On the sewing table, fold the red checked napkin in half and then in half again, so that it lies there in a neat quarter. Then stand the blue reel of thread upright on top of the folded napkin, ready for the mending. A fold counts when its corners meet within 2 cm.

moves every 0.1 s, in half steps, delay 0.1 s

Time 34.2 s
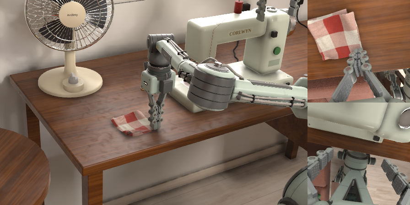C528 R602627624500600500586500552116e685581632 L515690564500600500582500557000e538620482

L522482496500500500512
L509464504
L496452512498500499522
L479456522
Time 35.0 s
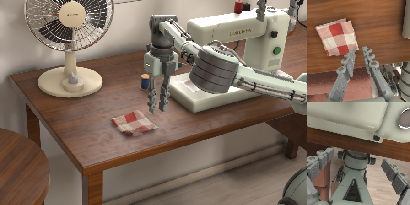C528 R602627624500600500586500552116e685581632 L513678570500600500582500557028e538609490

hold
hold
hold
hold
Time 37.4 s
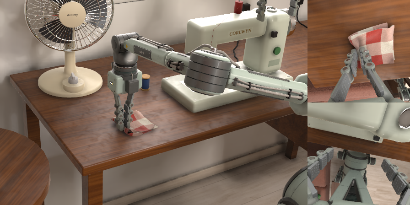C528 R602627624500600500586500552116e685581632 L491690563499600500583501556009e536614492

hold
hold
hold
hold
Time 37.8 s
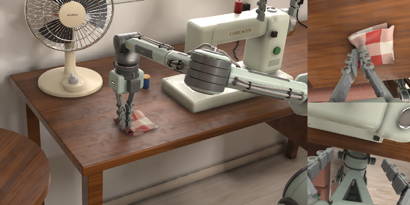C528 R602627624500600500586500552116e685581632 L491690563499600500583500556006e536614492

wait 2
L501498498
L501488498
L495462496498500503500
L486436492495500506500
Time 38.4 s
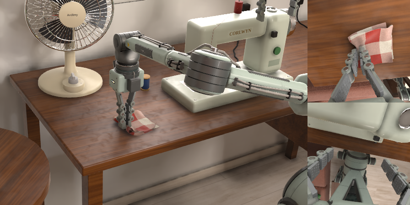C528 R602627624500600500586500552116e685581632 L491686563499600499582502557006e536613492

L471422482494500508500
L455424470493500510500
L441432459491500513500
L431442452488500516500
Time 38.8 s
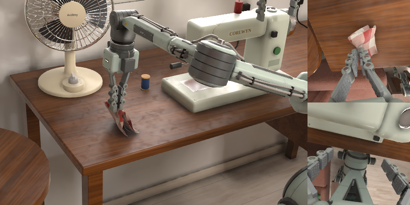C528 R602627624500600500586500552116e685581632 L481670557491599494582511556006e538608492

L423456449487500518500
L417470445487500518500
L415486441486500519500
L413498442486500519500
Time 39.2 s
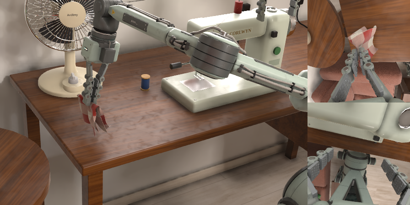C528 R602627624500600500586500552116e685581632 L464662544479597485580526554006e538605494

L420510447486500522500
L428522453488500521500
L445538463490500517500
L462552475491500513500
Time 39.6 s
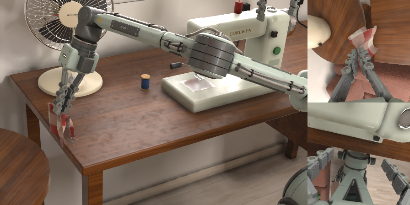C528 R602627624500600500586500552116e685581632 L448667534466591476575541552006e537608497

L479560488493502510500
L492556497497502508500
L500534500
L502512501500500500500
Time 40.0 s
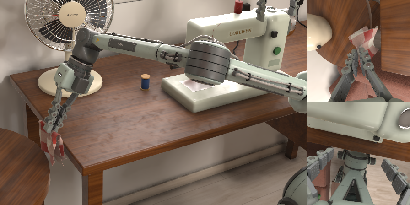C528 R602627624500600500586500552116e685581632 L446677532461588474573547550006e536611496

hold
hold
hold
hold
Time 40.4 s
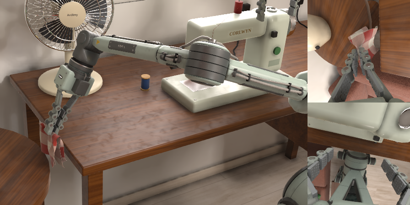C528 R602627624500600500586500552116e685581632 L446678532461588473573547550006e536611496

hold
hold
hold
L503508502499500502500
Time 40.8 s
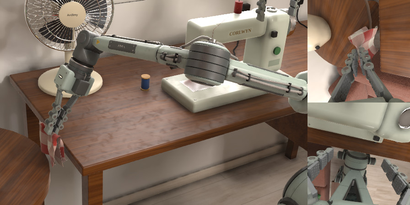C528 R602627624500600500586500552116e685581632 L446678532461588474573547550006e536611496

L506516505498500503500
L518514513496500505500
L532506521495500506500
L540502527494500508500
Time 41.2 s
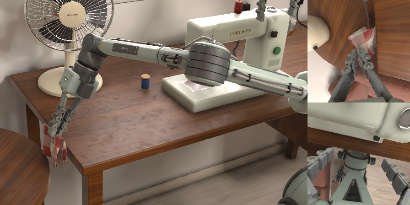C528 R602627624500600500586500552116e685581632 L449680534458586472571550549006e536611496

L545500530495500506500
L546502531496500505500
L548502532498500503500
L550504534
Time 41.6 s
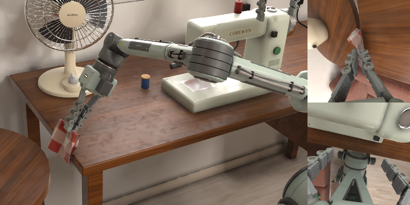C528 R602627624500600500586500552116e685581632 L460680542453583469568556546006e537608495

L551506535
L553506536502500497500
L555508537504500495500
L555510537505500494500
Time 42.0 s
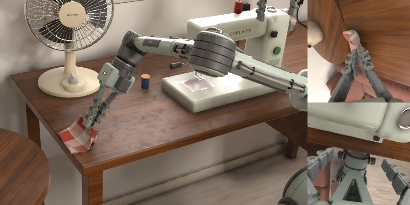C528 R602627624500600500586500552116e685581632 L472682550454584470569555547006e538605497

L555514537505500494500
L551516535504500491500
L546518531504500491500
L538520525506500492500
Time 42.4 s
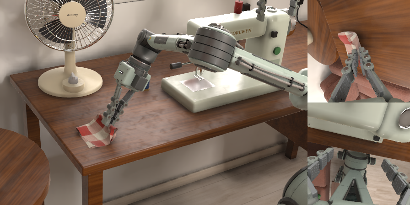C528 R602627624500600500586500552116e685581632 L483685558459587472572549549006e538604500

L529516521506500492500
L516510512
L505504504
hold
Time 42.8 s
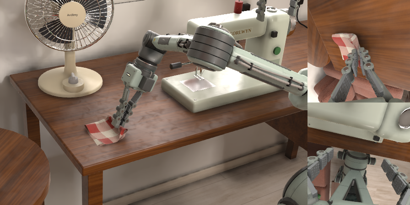C528 R602627624500600500586500552116e685581632 L487688561462589474574546550006e537604501

hold
L502496501498500503510
L505494504497500508517
L510494507496500509500
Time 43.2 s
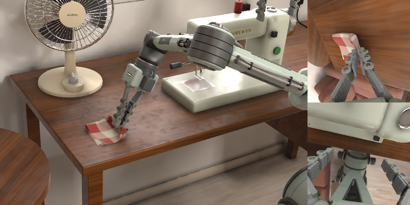C528 R602627624500600500586500552116e685581632 L488687561460588473572548549006e538603502

L515494511493500510521
L521496515
L527494517499500502510
L527484517505500494500
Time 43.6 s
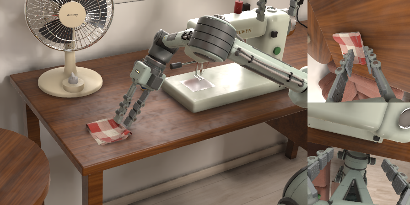C528 R602627624500600500586500552116e685581632 L493686564456585470570553548030e538600506

L526472519509500487504
L523460516512500479500
L518450513515500476500
L511466505511500485500
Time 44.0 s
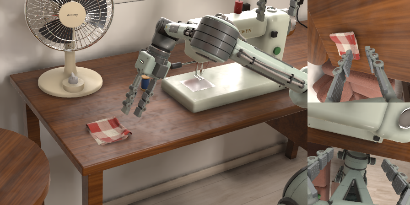C528 R602627624500600500586500552116e685581632 L498677568468592479576538552034e539600501

L503490502504500495500
hold
hold
L502476521497522493505
